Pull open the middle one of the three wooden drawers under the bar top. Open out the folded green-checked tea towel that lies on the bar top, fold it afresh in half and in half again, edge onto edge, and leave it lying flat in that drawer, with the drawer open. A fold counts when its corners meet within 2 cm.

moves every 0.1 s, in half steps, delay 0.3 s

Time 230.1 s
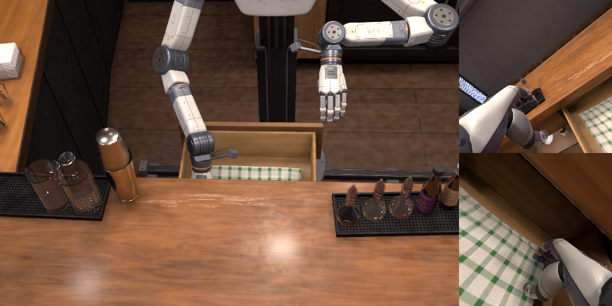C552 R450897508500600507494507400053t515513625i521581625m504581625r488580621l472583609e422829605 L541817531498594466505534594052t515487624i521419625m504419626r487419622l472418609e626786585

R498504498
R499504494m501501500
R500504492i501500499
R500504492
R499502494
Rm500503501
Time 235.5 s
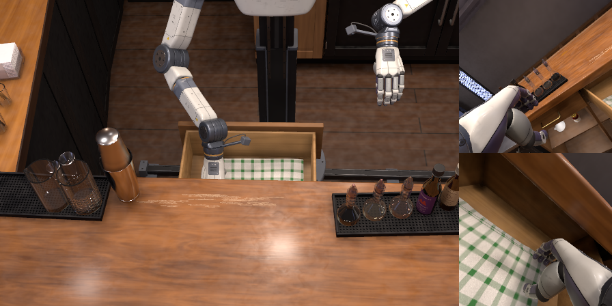C552 R459891515500600503494503400053t515513624i521581626m504580625r488580621l472583609e421832611 L581812541498594466505534594052t515487624i521419625m504419626r487419622l472418609e651764630

R486506475
R484516466
R486524469
R491522482
R497516493
R500512498
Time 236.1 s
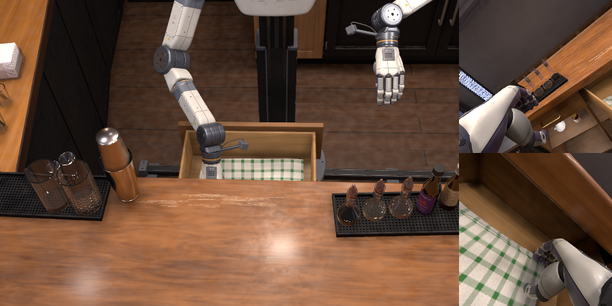C552 R457894510500600504494504400053t515513624i521581626m504580625r488580621l472583609e423830606 L581812541498594466505534594052t515487624i521419625m504419626r487419622l472418609e651764630

R500512500
R498510500
R500508500
hold
hold
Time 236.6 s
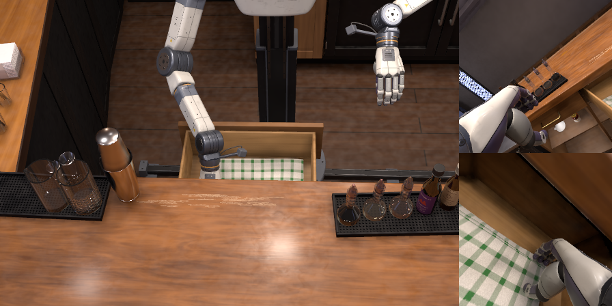C552 R456898509500600504494504400053t515513624i521581626m504580625r488580621l472583609e425830605 L581812541498594466505534594052t515487624i521419625m504419626r487419622l472418609e651764630

R499502504t500505500i500495500m499495500r500495500l500496500
R500502508
R500502508t500505500i500495500m500495500r500495500l500496500
R500502508t500501500i500499500m501500500r500495500l500494500
Rt501508499i500495499m500498500r500494500l500494500
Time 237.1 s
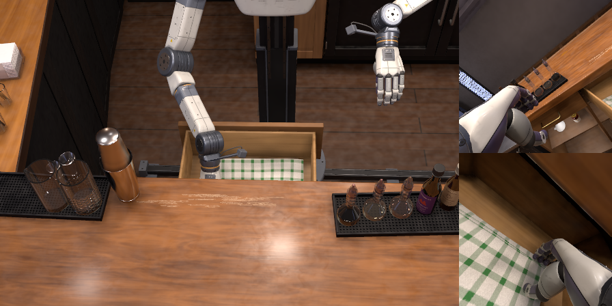C552 R456898509500600503494503400048t515515624i521578626m504578625r488578621l472580610e425831606 L581812541498594466505534594052t515487624i521419625m504419626r487419622l472418609e651764630

Rt501516497i500491498m500495499l500495500
Rt502522495i500488497m500493498l500497500
Rt501516496i500490498m500493499r500497500l500496500
Rt500505499i500495500r500496500l500495500
Rt499496502i500499501r500495500l500495500
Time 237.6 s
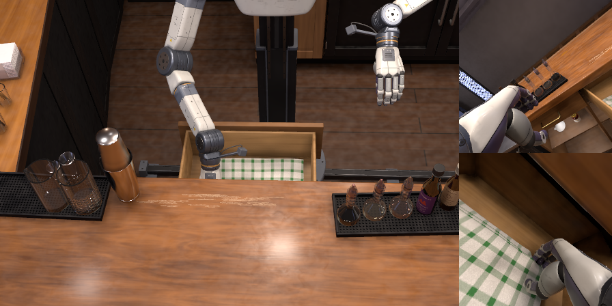C552 R456898510500600504494504400028t516528623i520570624m504573625r488570621l472573609e424831607 L581812541498594466505534594052t515487624i521419625m504419626r487419622l472418609e651764630

Rt499493503r500495500l500496500
Rt499494502i500501501m500499501r500496500l500496500
Rt500496501r500497500
Rt500497501m500499501r500498500l501498500
Rr500498500l501498500
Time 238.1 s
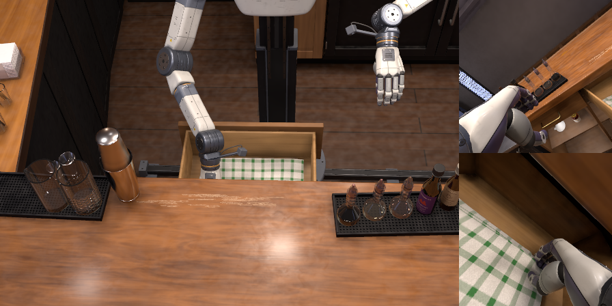C552 R456898510500600504494504400017t516533623i520563624m504567624r488564622l472566610e424831607 L581812541498594466505534594052t515487624i521419625m504419626r487419622l472418609e651764630

Rt500498501m500499500
hold
Rm500499500r500499500
hold
Rt500499500
Rr500499500l500499500
Rm500499500r500505500l500505500
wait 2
Rl500504500
hold
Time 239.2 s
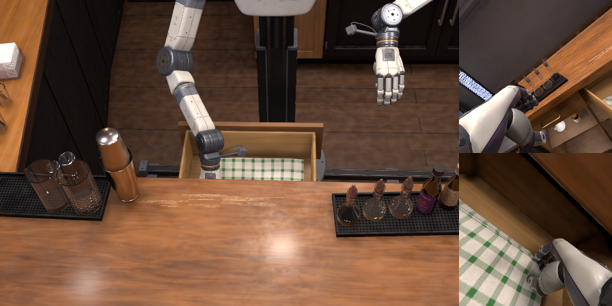C552 R456898510500600504494504400021t515529624i520564625m504566625r488563622l473565610e424831607 L581812541498594466505534594052t515487624i521419625m504419626r487419622l472418609e651764630

hold
hold
Ri501500501
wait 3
R500500500
R500496500
hold
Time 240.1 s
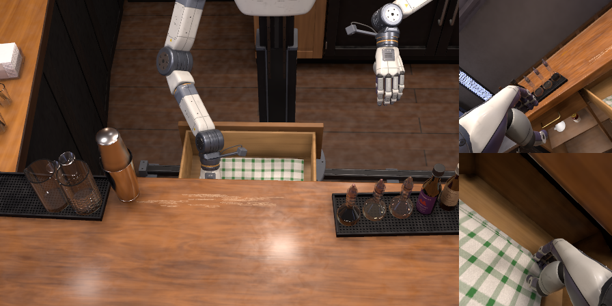C552 R456898510500600504494504400021t515528624i521563625m504565625r488565622l473570610e424831607 L581812541498594466505534594052t515487624i521419625m504419626r487419622l472418609e651764630

R500496500
R500496500
hold
hold
hold
Rm500505500r500506500l501508500
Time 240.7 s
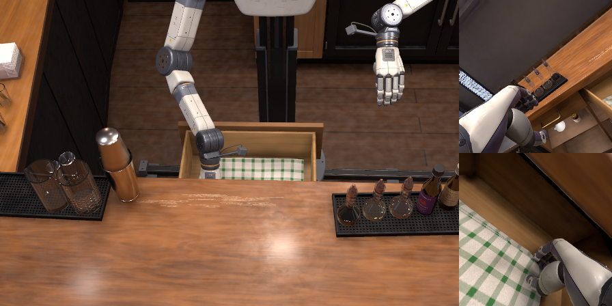C552 R456897510500600504494504400021t515528624i521564626m504565625r488565622l473570610e424831607 L581812541498594466505534594052t515487624i521419625m504419626r487419622l472418609e651764630

Rm500506501r501509502
Rm500506501r501509502l502507500
Rm500507501r500509501l502505500
Rm500506500r500508500l501504500
Rm500506500r500507500l500504500
Rm500506500r500507500l499504500
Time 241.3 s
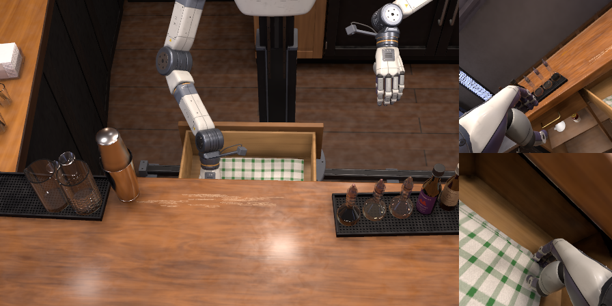C552 R456897510500600504494504400025t515528624i521564626m504572626r489576623l475579610e424831607 L581812541498594466505534594052t515487624i521419625m504419626r487419622l472418609e651764630

Rm500507500r499507499
Rm500507500r499506499l499504500
Rm500507500r499506499l499504499
Rm500507500r500507499l499504499
Rm500506499l499505499
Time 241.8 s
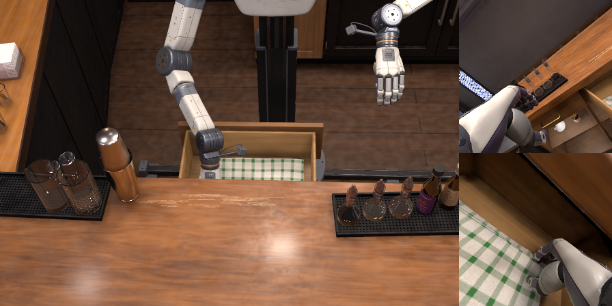C552 R456897510500600504494504400030t515528624i521564626m504583626r488587623l474585610e424831607 L581812541498594466505534594052t515487624i521419625m504419626r487419622l472418609e651764630

Rl500502500
R500498502l500502499
R499496504l499504499
R500496508
R500496508l499504499
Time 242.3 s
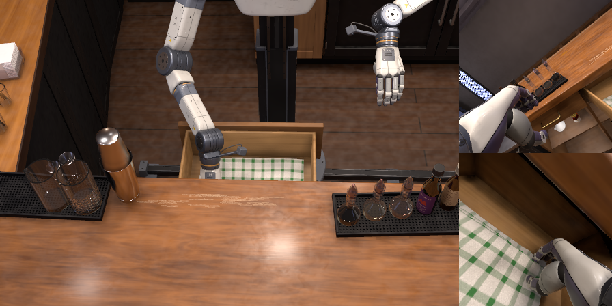C552 R456897510500600504494504400034t515528624i521564626m504591625r488594622l473591609e424831607 L581812541498594466505534594052t515487624i521419625m504419626r487419622l472418609e651764630

R501496506l500503499
R500496502l500502499
hold
hold
hold
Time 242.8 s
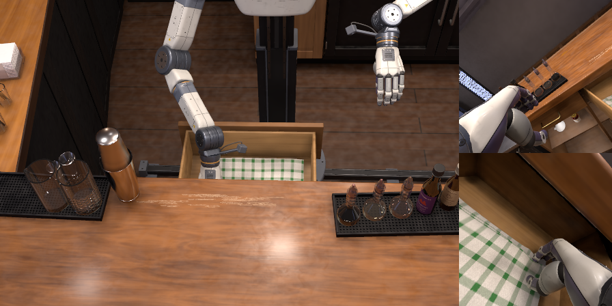C552 R456896512500600504494504400034t515528624i521564626m504591625r488594622l473594607e423831608 L581812541498594466505534594052t515487624i521419625m504419626r487419622l472418609e651764630

Rt499491500i499504499m500508500r500506500l500504498
Rt497482501i499504500m500509500r499509499l500503499
Rt497482501i500505500m501509500r499509498
Rt498486500i500505500m500509499r499509498l499503499
Rm500509499r499509497l499503499
Ri500502500m500509498r499509497l499503499
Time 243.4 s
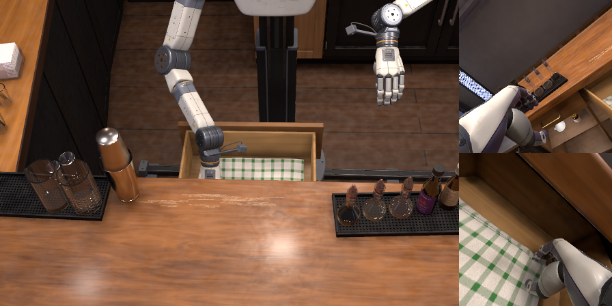C552 R456896512500600504494504400055t513513625i521568625m504599625r487602621l473595607e423831608 L581812541498594466505534594052t515487624i521419625m504419626r487419622l472418609e651764630

Rm500509498r499509497l499503498
Rt500499500m500509498r499509496l499503498
Rm500509497r499508496
Rm500509497r500507497
Rm500508497
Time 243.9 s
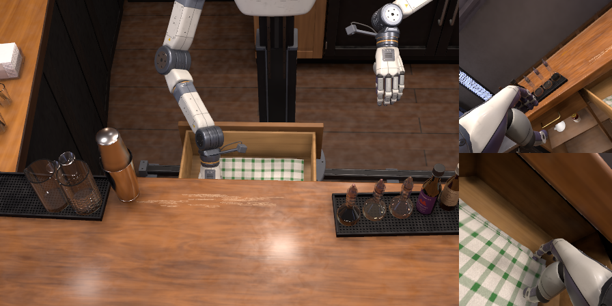C552 R456896512500600504494504400071t512506624i521571625m504614623r486616616l472597606e423831608 L581812541498594466505534594052t515487624i521419625m504419626r487419622l472418609e651764630

Rm500506498
Rm500504499r500503499
R498500498m500503499
R495500493502500498500m500503499r499503499
R492498488504500499500m500503499r499503499
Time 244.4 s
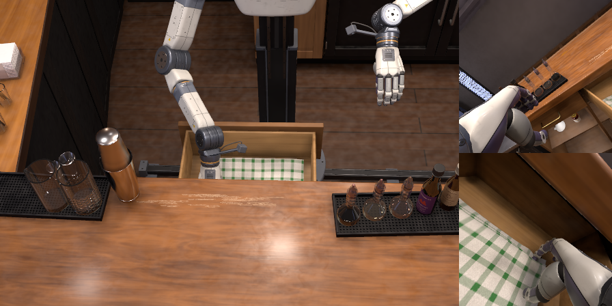C552 R456896512500600504494504400077t512506624i521571625m504624619r485623613l472597606e423831608 L581812541498594466505534594052t515487624i521419625m504419626r487419622l472418609e651764630

R491498484506500499500
R491500484m500502500r500503499
R489498484504500501500m500502500r500503498
R490500488506500501500m500502500
R492498488t500499500m500503499
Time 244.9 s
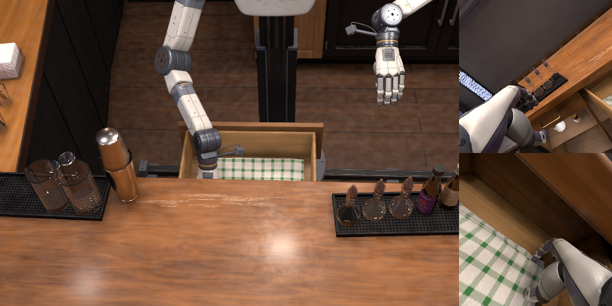C552 R454896509501600507494507400079t512506624i521571625m504629618r484629611l472597606e424829605 L581812541498594466505534594052t515487624i521419625m504419626r487419622l472418609e651764630

R494500491502500498500m500503499
Rm500503499
Rm500503499
Rm500503499
hold
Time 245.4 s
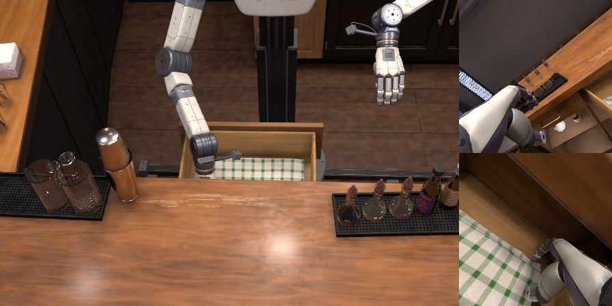C552 R453896506501599510494510401082t512505625i521571625m504633617r484631610l472597606e424828602 L581812541498594466505534594052t515487624i521419625m504419626r487419622l472418609e651764630

hold
R500504500
R500508500
R502510500
R502510500
R502510500
R502508500
